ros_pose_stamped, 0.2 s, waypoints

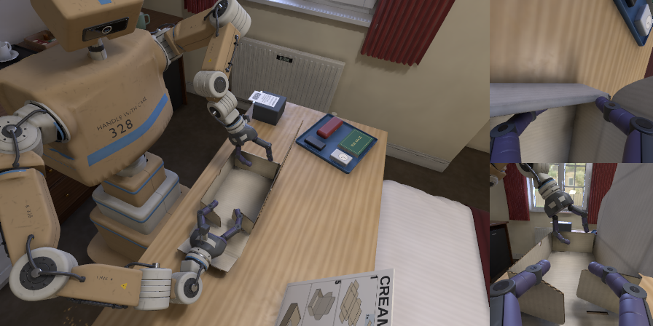R 463 -99 77, -4 100 -5, 100 4 0, 51, tips 0 -37 146, 0 31 146. L 471 127 69, 54 11 -84, 81 20 55, 62, tips 0 41 146, 0 -38 146. Base. Camera 644 -485 736, -23 64 -73, 91 41 7
right_pose: {position: {x: 0.4634, y: -0.0988, z: 0.0774}, orientation: {x: -0.500, y: -0.525, z: -0.478, w: 0.496}}
right_gripper: {position: 0.0512}
right_thumb: {thumb_x: 0.0000, thumb_y: -0.0368, thumb_z: 0.1458}
right_index: {index_x: 0.0000, index_y: 0.0309, index_z: 0.1461}
left_pose: {position: {x: 0.4707, y: 0.1267, z: 0.0693}, orientation: {x: 0.593, y: 0.752, z: 0.219, w: 0.185}}
left_gripper: {position: 0.0621}
left_thumb: {thumb_x: 0.0000, thumb_y: 0.0411, thumb_z: 0.1458}
left_index: {index_x: 0.0000, index_y: -0.0377, index_z: 0.1456}
base: {forward: 0.0000, left: 0.0000, turn_left: 0.000}

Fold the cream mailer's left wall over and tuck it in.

right_pose: {position: {x: 0.4630, y: -0.0991, z: 0.0688}, orientation: {x: -0.504, y: -0.523, z: -0.479, w: 0.493}}
right_gripper: {position: 0.0643}
right_thumb: {thumb_x: 0.0000, thumb_y: -0.0411, thumb_z: 0.1460}
right_index: {index_x: 0.0000, index_y: 0.0402, index_z: 0.1469}
left_pose: {position: {x: 0.4704, y: 0.1290, z: 0.0589}, orientation: {x: 0.601, y: 0.737, z: 0.243, w: 0.188}}
left_gripper: {position: 0.0626}
left_thumb: {thumb_x: 0.0000, thumb_y: 0.0412, thumb_z: 0.1458}
left_index: {index_x: 0.0000, index_y: -0.0386, index_z: 0.1464}
base: {forward: 0.0002, left: -0.0001, turn_left: 0.000}
